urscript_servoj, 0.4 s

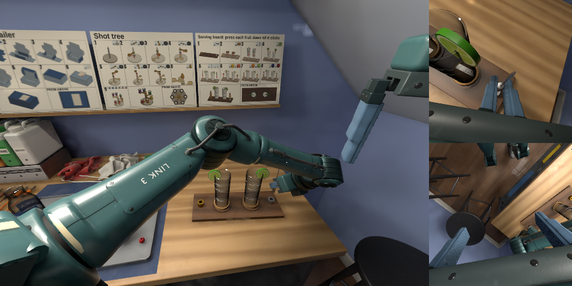R joints 120 29 -71 100 -55 115 -97, 338 -101 406, 0 0 -100, 0 100 0, 110. L joints 98 -9 -119 59 76 -86 -62, 594 29 104, 42 49 -76, 76 -66 0, 11. Torso joints 435. Base. Head 26 29. Camera 111 39 511, 79 38 -48, 43 -90 0
servoj([2.0945, 0.5103, -1.2451, 1.7416, -0.9629, 2.0096, -1.6905]) # right
rq_move(0) # right
servoj([1.7096, -0.1514, -2.0820, 1.0237, 1.3335, -1.5057, -1.0794]) # left
rq_move(230) # left
set_torso([0.435])
set_base([0.000, 0.000, 0.0000])
set_head([0.4497, 0.4992])

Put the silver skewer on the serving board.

servoj([1.6508, -0.1584, -2.1012, 1.0089, 1.2912, -1.4715, -1.0616]) # left
rq_move(254) # left
set_base([0.000, 0.000, 0.0001])
